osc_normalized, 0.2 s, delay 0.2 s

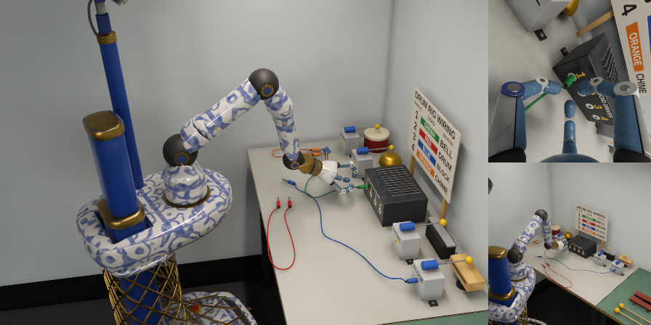R 627 -182 72, 80 -33 -51, -10 -90 43, 28, tips 0 -22 133, 19 11 133, -19 11 132. Base. Camera -484 -1413 1188, 41 75 -53, 86 -51 -6

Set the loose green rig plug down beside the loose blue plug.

[-0.030, 0.240, 0.014, 0.025, 0.087, 0.183, 0.61, 0.000, 0.000, 0.000, 0.000, 0.000, 0.000, 0.000, 0.000, 0.000, 0.000, 0.000, 0.000]
